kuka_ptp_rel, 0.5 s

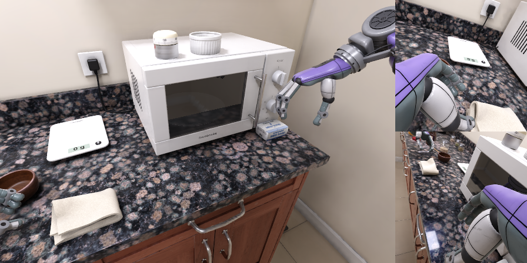R joints 141 80 -105 73 -46 87 129, 446 -430 172, -15 23 -96, 64 77 9, 59, tips 15 9 124, 21 84 125, 4 84 126, -13 84 122. L joints 85 76 -70 120 61 -26 84, 518 172 82, 14 -77 -63, -98 -19 1, 45, tips 15 -17 124, 21 -77 125, 4 -77 125, -13 -77 122. Torso joints 422. Camera 170 -37 412, 75 -35 -56, -42 -91 0

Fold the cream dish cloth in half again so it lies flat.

R: PTP_REL {A1 -0.02, A2 -0.02, A3 0.00, A4 -0.05, A5 0.01, A6 0.01, A7 -0.03}
R: GRIP(59.4)
L: PTP_REL {A1 8.37, A2 -6.74, A3 0.29, A4 -3.97, A5 10.00, A6 -19.53, A7 -8.08}
L: GRIP(45.5)
